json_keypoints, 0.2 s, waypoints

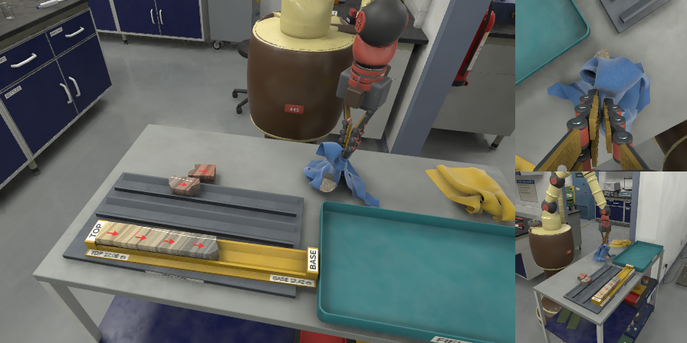R 493 136 136, -1 0 -100, -51 -86 1, 4. Base. Camera 1110 5 583, -74 -9 -67, -15 99 3
{"arm": {"points": [494.2, 135.6, 256.0, 499.4, 145.9, 136.0, 487.0, 125.2, 136.1]}, "base": [0.0, 0.0, 0.000]}

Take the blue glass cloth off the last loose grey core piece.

{"arm": {"points": [494.0, 135.8, 256.5, 498.2, 144.0, 136.5, 488.0, 126.9, 136.6]}}
